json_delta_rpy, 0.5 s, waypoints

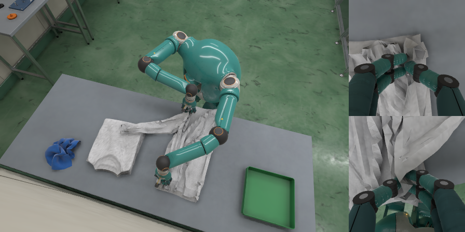R 279 122 95, 0 0 -100, 36 -93 0, 0, tips 0 -11 146, 12 4 146, -12 4 147. L 674 368 64, 14 10 -98, 42 -91 -3, 0, tips 0 5 143, 12 -8 145, -12 -8 145. Base. Camera 755 558 1218, -30 -36 -88, -78 62 1

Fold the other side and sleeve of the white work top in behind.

{"right": {"position": {"x": -12.9, "y": 18.5, "z": -20.6}, "rotation": {"roll": 0.0, "pitch": 0.0, "yaw": 1.8}, "thumb": {"thumb_x": 0.0, "thumb_y": 16.2, "thumb_z": -7.6}, "index": {"index_x": 0.0, "index_y": -11.2, "index_z": -5.5}, "middle": {"middle_x": 0.0, "middle_y": -13.8, "middle_z": -6.8}}, "left": {"position": {"x": -8.9, "y": 12.8, "z": -8.9}, "thumb": {"thumb_x": 0.0, "thumb_y": -7.7, "thumb_z": -3.4}, "index": {"index_x": 0.0, "index_y": 8.5, "index_z": -3.8}, "middle": {"middle_x": 0.0, "middle_y": 7.3, "middle_z": -3.5}}}
